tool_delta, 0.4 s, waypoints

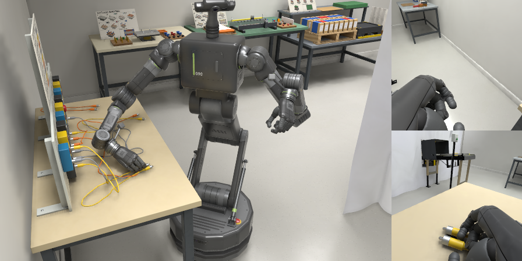R -251 877 1265, 54 82 20, 62 -22 -75, 11, tips 18 29 106, 17 66 108, 6 43 74, -10 40 66, -22 39 59. L 278 645 1163, -55 83 -10, -17 1 99, 12, tips 17 -28 106, 18 -67 108, 6 -43 74, -10 -40 66, -21 -39 60. Base. Camera 880, -1 48 88, 100 2 0

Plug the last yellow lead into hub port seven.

R499485502516501504501t500499500i500500499m500500500r500500499l501500499 L500500500500500500501t500500500i500500500m500500500r500500500l500500500
